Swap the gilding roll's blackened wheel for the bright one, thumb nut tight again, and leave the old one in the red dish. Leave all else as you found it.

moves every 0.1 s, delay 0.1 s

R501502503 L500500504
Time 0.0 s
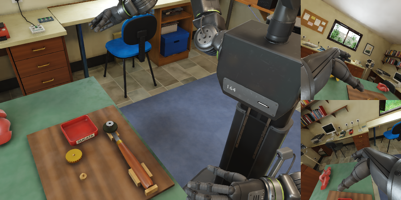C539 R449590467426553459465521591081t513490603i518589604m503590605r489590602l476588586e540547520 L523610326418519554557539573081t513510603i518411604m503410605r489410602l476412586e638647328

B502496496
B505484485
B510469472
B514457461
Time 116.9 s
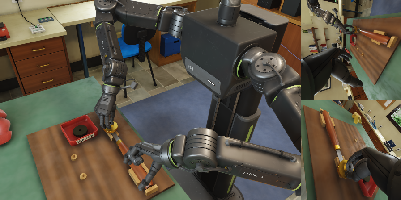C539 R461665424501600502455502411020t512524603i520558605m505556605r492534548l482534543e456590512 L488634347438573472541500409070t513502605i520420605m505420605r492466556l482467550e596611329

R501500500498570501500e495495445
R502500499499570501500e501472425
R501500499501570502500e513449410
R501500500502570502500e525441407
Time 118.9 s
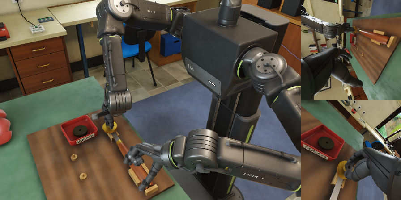C539 R461665423500600500457500590023t512521604i520557605m505556605r492534548l481534543e470571455 L488634346438573472541500409070t513502605i520420605m505420605r492466556l482467550e596611329

R501501502500468500500t500498500i500502500m500502500
R501500502500452500500t500498500i500503500m500503500
R501500502500439500500i500501500e492487523
R502501502501433499500i500501500m500503500r500500501l501500501e478498539
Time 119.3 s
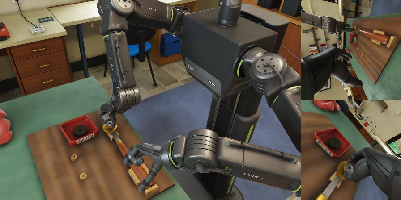C539 R461665423500600500421500561028t512519604i520560605m505559605r492534548l481534543e471566458 L488634346438573472541500409070t513502605i520420605m505420605r492466556l482467550e596611329

R502501502500431499500e470508552
R501501502499431500500r500500502e470510559
R501501502499430500500t500499500i500501500m500501500r500500503l500500501e468519572
R502500501499430500500r500499503l500499504e469530584
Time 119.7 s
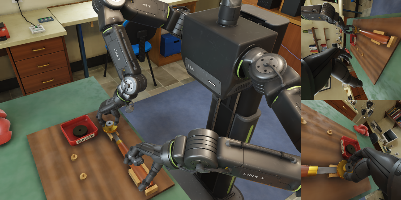C539 R461665423501600501400501498029t512519604i520560605m505561605r492534549l482534544e464568470 L488634346438573472541500409070t513502605i520420605m505420605r492466556l482467550e596611329

R501500502499430500500r500498503e475540591
R499500503498430500500r500499503e485541589
R498501503498431501500l500500501e494535577
R498501503498433500500l500500501e500523557
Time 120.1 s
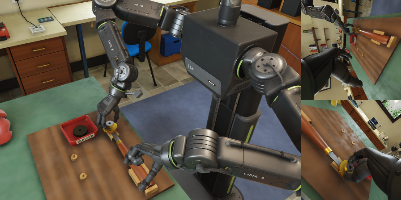C539 R461665423501600502439503421031t512518604i520561605m505561605r492533553l482533548e455582503 L488634346438573472541500409070t513502605i520420605m505420605r492466556l482467550e596611329

R498501502498439500500r500501501l500500501e503504531
R498499500497449499500l500500501
R497499499497458500500m501500500r500501501l500500501e503482494
R497499498497464500500e500501500
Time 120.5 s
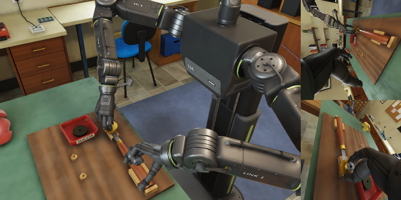C539 R461665424500600502497503400031t512518604i520562605m505562605r492534555l482533549e457581508 L488634346438573472541500409070t513502605i520420605m505420605r492466556l482467550e596611329

R498499498498461500500r500500501e496534512
R499500499499450500500l501500501
R500500501499439499500
R501499501498432498500
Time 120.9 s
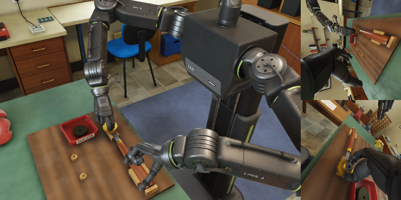C539 R460665424498600503546503411031t512518604i520561605m506562605r492534555l482533550e455593510 L488634347438573472541500409070t513502605i520420605m505420605r492466556l482467550e596611329

R503499500498429497500e495525460
R503499499499429497500e497512448
R502499499499439498500e499500448
R502500500499460499500
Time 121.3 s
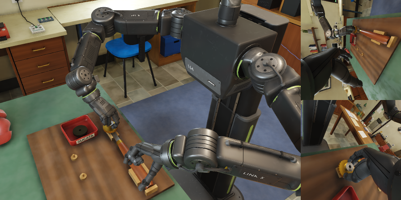C539 R460665423500600500592500461031t512518604i520561605m506562605r492534556l482533550e453599500 L488634346438573472542500409070t513502605i520420605m505420605r492466556l482467550e596611329

hold
hold
hold
hold
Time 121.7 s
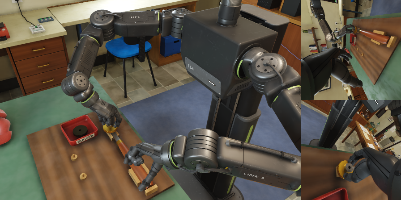C539 R461665423501600499599499486031t512518604i520561605m506562605r492534556l482533550e453599492 L488634346438573472541500409070t513502605i520420605m505420605r492466556l482467550e596611329

Rt500501500i500499500m500498500
R500501501501501500500t500504500i500496500m500495500
R500501501500502500500
R500500501500505500500i500496500m500495500
R500500501500515500500t500503501i500501500m500501500
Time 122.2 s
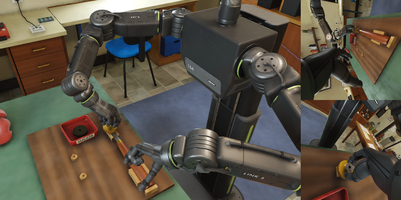C539 R461665423500600500599500485026t512521604i520559605m506559605r492534556l482533550e453599492 L488634346438573472541500409070t513502605i520420605m505420605r492466556l482467550e596611329

R500501501500526501500
R500501502500542501500t500501500i500499500m500499500e500491534 Le498500499
R500501502500555500500t501503499i500496500m499495499
R501501503499564500500t501508497i499494499m499493498r500500498l500500498e504479542
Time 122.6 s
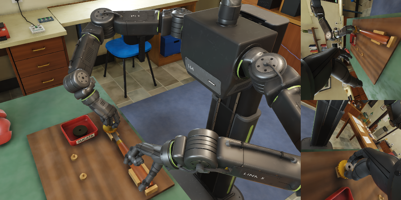C539 R460665423499600501589501454024t512523605i520559605m506558605r492534556l482533550e454597501 L488634346438573472541500409070t513502605i520420605m505420605r492466556l482467550e596611329

R501500502499566500500t502512496i499492498m499492497 Le498501500
R501500502498556499500m500493498r500500497l500500498
R502500501498544499500l500500498
R502500501498534499500r500500498e506460494
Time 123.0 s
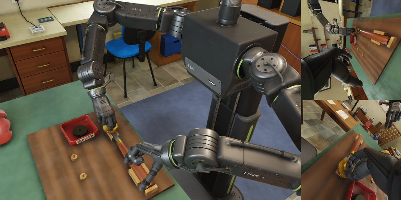C539 R460665423499600501539502408020t512524604i520558605m505556605r492534553l482533548e455588509 L488634346438573472541500409070t513502605i520420605m505420605r492466556l482467550e596611329

R501500501499530500500r500500498l501500498e508453483
R502500502500528500500r500500498e507464487
R504500502500532499500e501501508
R504500502500537499500t501511497r500500498l500500498e496535526
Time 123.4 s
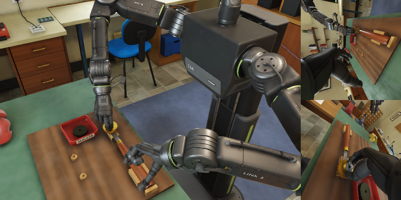C539 R460665423499600501510501400020t512524604i520557605m505556605r492533551l483533546e457578506 L488634346438573472541500409070t513502605i520420605m505420605r492466556l482467550e596611329

R501500501499544500500
R499500501499553501500
R499500501499561502500t504512497r499501499l500501499
R500500500499567502500e494520468
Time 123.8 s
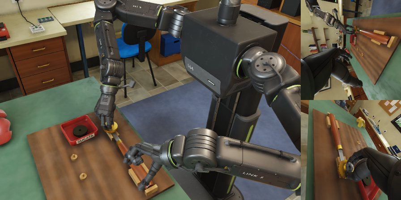C539 R461665424501600502458502409020t511524604i520557605m505556605r492533549l482533544e455592511 L488634347438573472541500409070t513502605i520420605m505420605r492466556l482467550e596611329

R501500500499569502500e495501447
R501500500499570501500r500501499l500501499e500476429
R502500500500570501500e511451413
R501499500501570502500e523440408
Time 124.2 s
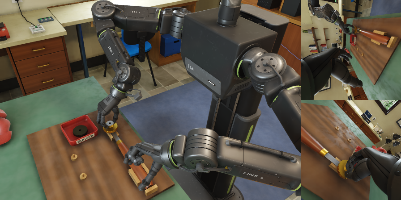C539 R461665424502600500411502455020t511524604i520557605m505556605r491534548l482535543e454592499 L488634347438573472542500409070t513502605i520420605m505420605r492466556l482467550e596611329

R500499501502570503500e532445413
R500499501502571502500e535459426
R499499501502571502500e533473440
R500499501501571501500e529484452
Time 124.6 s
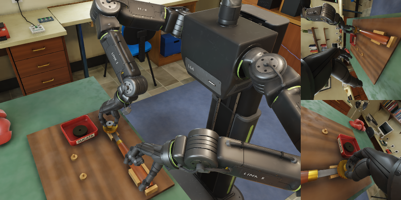C539 R461665423501600499408501540020t511524604i520557605m505556605r492535548l482535543e463574466 L488634346438573472542500409070t513502605i520420605m505420605r492466556l482467550e596611329

R500499501501568500500e525491461
R501499500501551500500
hold
hold
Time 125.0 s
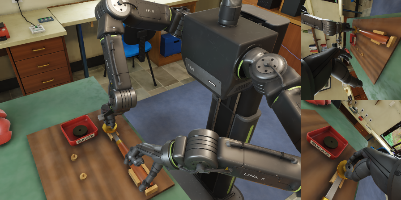C539 R461665423500600500454500589020t511523604i520556605m505555605r492535548l482535543e469572457 L488634346438573472542500409070t513502605i520420605m505420605r492466556l482467550e596611329

Rt504513497r500501499
Rt504512497i499496499m500497498
Rt503509498i499497499m500498499
Rt501505499i499498499m500499499e503495499
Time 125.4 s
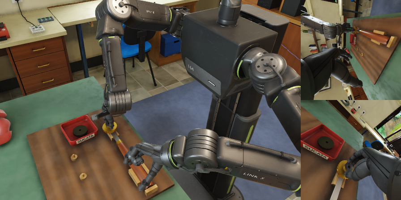C539 R461665423500600500459500591021t512523604i520557605m505555605r492536547l482535543e469572456 L488634346438573472541500409070t513502605i520420605m505420605r492466556l482467550e596611329

R501500502500498500500t499500500i500499500m500499500
R500500502500493500500t499499500i501500500m500500501e506491497
R500500502500485500500t499498500i500501500m500501500
R500501502500471500500t500498500i500502500m500502500
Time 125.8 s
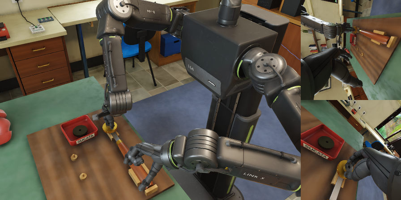C539 R461665423500600500455500589023t512521604i521557605m505556606r492536547l482535543e470570455 L488634346438573472541500409070t513502605i520420605m505420605r492466556l482467550e596611329

R501501502500454500500t500498500i500503500m500503500
R501501502500440500500t500497500i500502500m500503500e494485521
R501501503500431499500m500504500r500500501l500499503e480496538
R501500502500428499500t501498500i500501500r500498505e471505552
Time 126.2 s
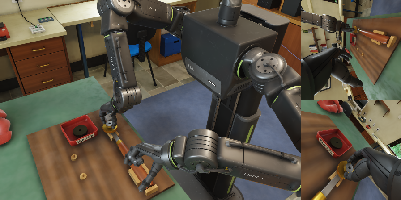C539 R461665423500600501417500556029t512518604i520560605m505559605r492536547l482535543e469567461 L488634346438573472541500409070t513502605i520420605m505420605r492466556l482467550e596611329

R501500502499427500500r500499504l500498505e471507560
R501500501498428500500r500498504l500500503e470515571
R502501501498427500500r500500504l500500502e470527584
R502501502499427500500r500500504l500500501e474537593
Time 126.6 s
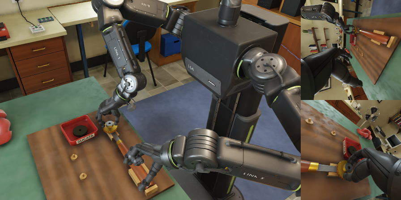C539 R461665423501600501403501477032t512517604i520561605m505562605r492534552l482534548e459571482 L488634346438573472541500409070t513502605i520420605m505420605r492466556l482467550e596611329

R500500503499427500500r500500502l500500501e484539590
R498501504498428500500r500500501e494531576
R498501503498429500500l501499502e501511549
R498500501497438500500
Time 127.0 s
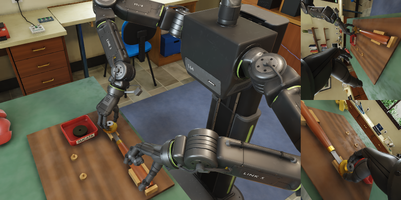C539 R461665424501600503451503413032t512517604i520561605m505562605r492534555l482534549e456582506 L488634347438573472541500409070t513502605i520420605m505420605r492466556l482467550e596611329

R497499499496459500500i499501500e506476497
R497498498
hold
hold
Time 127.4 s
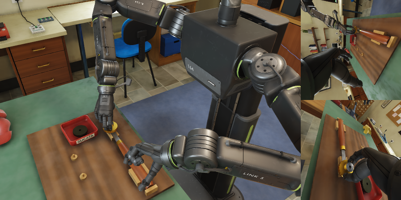C539 R461665424500600501493501400032t512517604i520562605m505562605r492534555l482532550e457577506 L488634346438573472541500409070t513502605i520420605m505420605r492466556l482467550e596611329

hold
hold
hold
hold
hold
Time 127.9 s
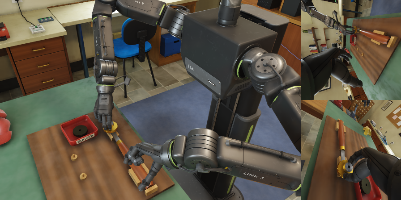C539 R460665423500600500494500400032t512517604i519562605m505562605r492534555l482532550e457576506 L488634346438573472541500409070t513502605i520420605m505420605r492466556l482467550e596611329

R502502501
hold
hold
hold
Rt500504500i501496500m500495500
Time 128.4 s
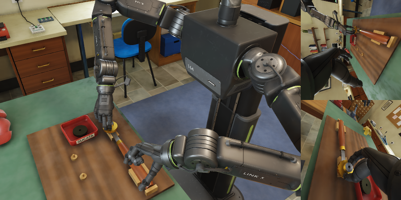C539 R461665423500600500494500400032t512517604i519562605m505562605r492534555l482532550e457577506 L488634346438573472541500409070t513502605i520420605m505420605r492466556l482467550e596611329

R502501500500501500500e499503503
R502501500500502500500t500504500i500496500m500495500e498509508
R502501501500505500500t500504500i500495500m500496500
R502502501500514500500m500499500e497527516
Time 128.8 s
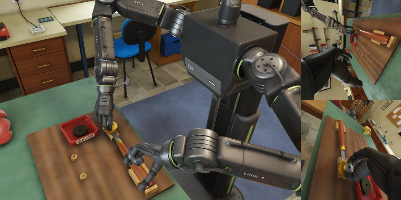C539 R461665423500600500492501400023t513521604i520557605m505557606r492534555l482532550e457580508 L488634346438573472541500409070t513502605i520420605m505420605r492466556l482467550e596611329

R502502502500525500500t500501500i499500500m500498499
R501502502500538501500t501505498i499498499m500496498r500500499l500500499
R500501502499548501500t502511498i499496499m500493498r500500497l500500498
R500500501499554501500t502512497i499494498m500492497l501500498
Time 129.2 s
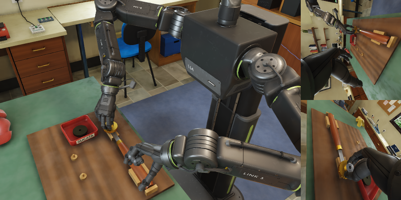C539 R461665423501600502465502406022t512523604i520557605m505557605r492534555l482533550e456588511 L488634346438573472541500409070t513502605i520420605m505420605r492466556l482467550e596611329

R500500500499556501500i499493498m500491497l501500498e494512470
R501500500499556501500r500500498l501500498e495501457
R501500500499553501500r500500498l500500498e498487448
R501500501499539502500m499493498r500500498l500500498
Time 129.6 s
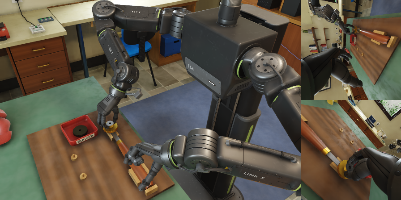C539 R461665423501600500413501450021t512523604i520556605m506556605r492534551l483533547e454594500 L488634346438573472542500409070t513502605i520420605m505420605r492466556l482467550e596611329

hold
Rr500500498l500500498
hold
hold
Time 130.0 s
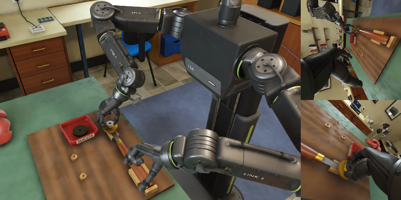C539 R461665423500600500405500468021t512523604i520556605m505556605r492533549l482533544e454592494 L488634346438573472541500409070t513502605i520420605m505420605r492466556l482467550e596611329

Rt502512497r500501499l500501499
R501500501500499500500t501506499i500497500m500497499e501492498
R501500501500498500500t499500500i500501500m500500501r500500501l500500501e501488498
R501500501500492500500t500499500m500501500r500499501l500499501e501489504
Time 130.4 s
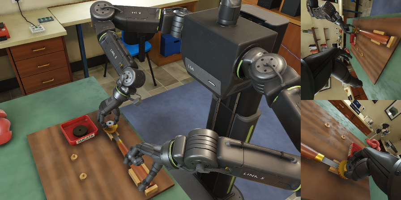C539 R461665423500600500406500467022t512522604i520557605m505556606r492534549l482533544e454591494 L488634346438573472541500409070t513502605i520420605m505420605r492466556l482467550e596611329

R500500501500484500500t500499500i500501500m500501500
R500501501500470500500t500498500i500502500m500502499e501491526
R500501502500456499500t500497500i500503500m500503500
R500501502500444499500t500497500m500503500e504497546
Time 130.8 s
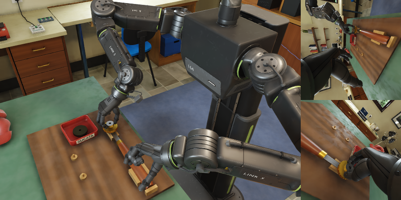C539 R461665423500600501419500442027t512520604i520559605m505559606r492533549l482532545e454588500 L488634346438573472541500409070t513502605i520420605m505420605r492466556l482467550e596611329

R500500502500438500500i500501500m500503500r500500501l500500501e505502546
R500500502499439500500r500500502e505501537
R499500501498446500500m500502500e504492521
R499500500498452499500m500502500l501500501
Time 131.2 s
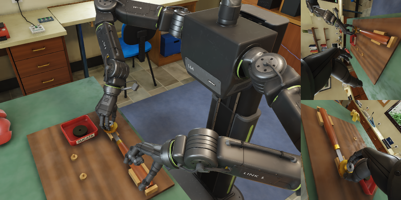C539 R461666424500600503465503406030t512518604i520561605m505561605r492533551l482532546e455589510 L488634346438573472541500409070t513502605i520420605m505420605r492466556l482467550e596611329

R499500499498457500500e502484495
R498499498498459500500e499509500
R499499498498459500500e498533509
R500499500498459499500 Le498501500
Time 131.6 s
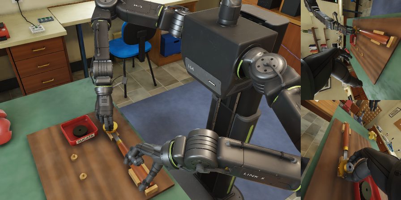C539 R461665423499600502514502401031t512518604i520560605m505562605r492533551l483532546e456586511 L488634346438573472541500409070t513502605i520420605m505420605r492466556l482467550e596611329

R501500501498463499500i500501500m500499500r500500502l500500501e497534499
R502499501498469499500t500499500
R502501501499479499500l500500501
R501501501499487500500r499500502l500500501
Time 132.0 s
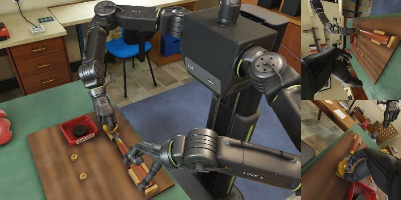C539 R461665423500600500553500415032t512517604i520561605m505562605r492533553l482532547e455598511 L488634346438573472541500409070t513502605i520420605m505420605r492466556l482467550e596611329

Rl500500502
hold
Rr500501501
R501500500500500500500l500500501
hold
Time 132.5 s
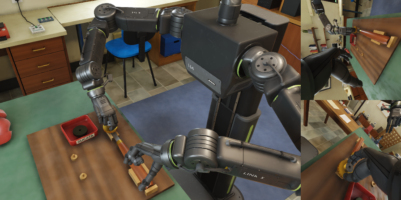C539 R461665423500600500558500419032t512517604i520561605m505562605r491534555l482532549e455599510 L488634346438573472541500409070t513502605i520420605m505420605r492466556l482467550e596611329

Rt500502500i500499500m500498500
Rt500507500i500493500m500493500
R500501501t500509500i500491500m500491500
R500501501500501500500t501507499i500497500m500497499
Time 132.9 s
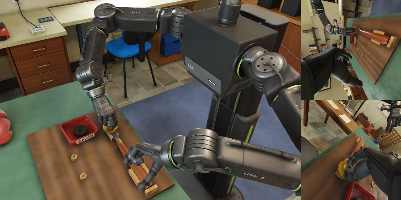C539 R461665423500600500558500419024t512521604i520558605m505557605r492534555l482532550e455599510 L488634346438573472541500409070t513502605i520420605m505420605r492466556l482467550e596611329

Rt502516495i499493498m500494497r500500498l500501498
R500501501500502500500t503526490i498488496m500489495l501500498
R501501501500505500500t503527489i498486495m500488495r500500497l501501498
R501501501500518500500t503527489i498484495m500487495l501501498e502487507
